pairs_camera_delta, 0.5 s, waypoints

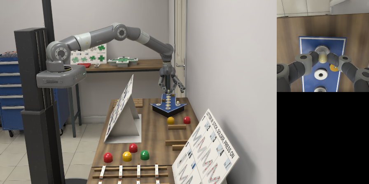R 214 -15 2252, 8 96 27, 99 -5 -13, 12, tips 0 -19 175, 30 108 171, 0 16 177, -30 94 176. Base. Camera 700, -3 -96 -28

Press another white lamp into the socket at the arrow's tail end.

position x=+0 y=+13 z=+3 rotation rx=+0.0 ry=+0.0 rz=+0.0 grip=-12 thumb thumb_x=+0 thumb_y=+12 thumb_z=-4 index index_x=+0 index_y=+0 index_z=+0 middle middle_x=+0 middle_y=-19 middle_z=-7 ring ring_x=+0 ring_y=+0 ring_z=+0 | base forward=+0 left=+0 turn_left=+0.0
